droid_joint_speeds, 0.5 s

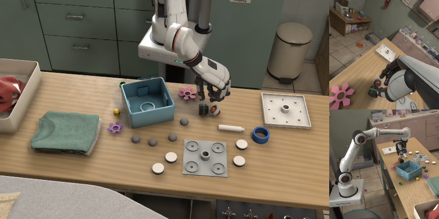R joints -21 27 78 10 89 -120, 566 334 93, 1 -4 -100, -28 96 -4, 24, tips 21 41 179, 34 96 181, 8 77 172, -14 57 94, -30 56 84. Torso joints 397. Camera 1607 499 1087, -66 -22 -72, -32 95 1

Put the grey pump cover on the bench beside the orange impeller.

[0.00, 0.00, 0.00, 0.00, 0.00, 0.00, 0.28, 0.002, -0.079, -0.009, -0.021, 0.072, -0.012, 0.003, -0.011, -0.098, 0.000, 0.000, 0.000, 0.000, 0.000, 0.000, 0.000]
